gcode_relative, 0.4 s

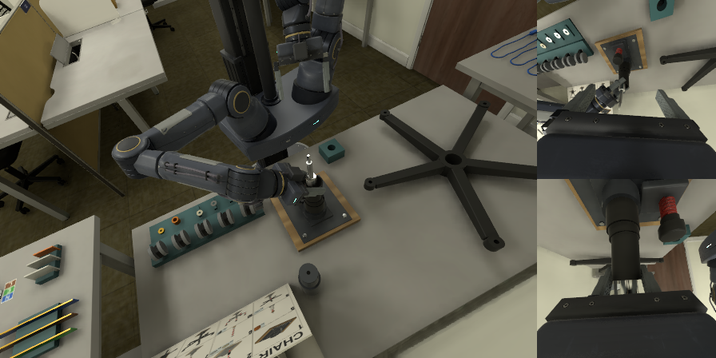R 443 -179 856, 17 78 -60, -98 20 -1, 47. L 281 -69 1014, 43 -29 -85, 55 83 0, 110. Base. Camera 736 -422 1426, -56 22 -80, 57 80 -18

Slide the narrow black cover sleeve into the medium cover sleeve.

T1 G91 G1 X0.2 Y0.4 Z-0.9 A0.0 B0.0 C0.0 S44.9
T2 G91 G1 X0.0 Y0.0 Z0.0 A0.0 B0.0 C0.0 S109.5
